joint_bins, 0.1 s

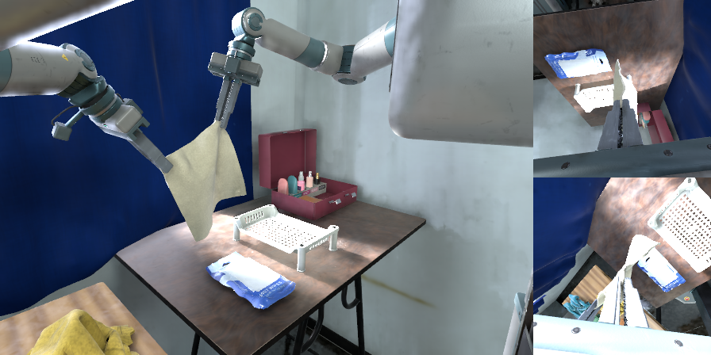R joints 70 52 -62 114 85 -86 130, 588 -218 372, 15 31 -94, -92 -29 -24, 6. L joints 72 26 -81 89 -78 61 -51, 616 -43 291, -12 -64 -76, 97 -22 3, 3. Torso joints 878. Base. Camera 70 454 461, 47 -84 -27, -87 -49 1

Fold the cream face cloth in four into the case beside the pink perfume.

124 128 129 127 128 132 135 15 131 128 126 129 124 131 130 0 128 128 128 128
